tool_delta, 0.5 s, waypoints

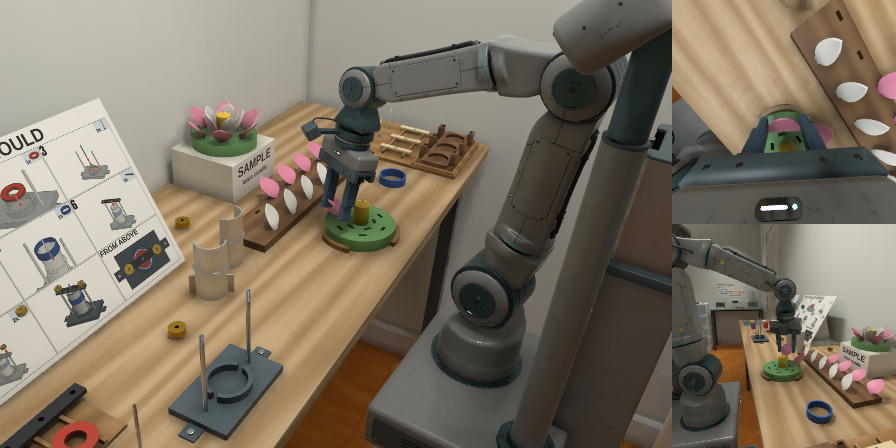R 37 578 996, -16 98 -10, -55 0 83, 44. Camera 649, 3 52 85, 100 -6 0

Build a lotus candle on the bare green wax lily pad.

R499500513500500500496
